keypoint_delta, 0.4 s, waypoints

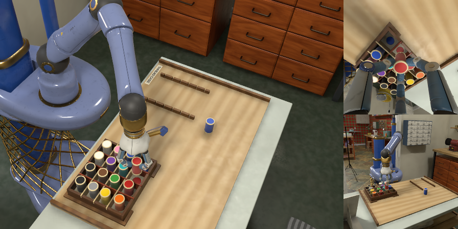R -49 1042 713, 3 100 -1, -15 0 -99, 27, tips 0 -22 146, 19 11 145, -18 10 145. Base. Camera 1172, 4 75 66, 100 -6 0

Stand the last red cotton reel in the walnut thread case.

R498542499501499487505500517t500517492i480486487m522488487 B500500500
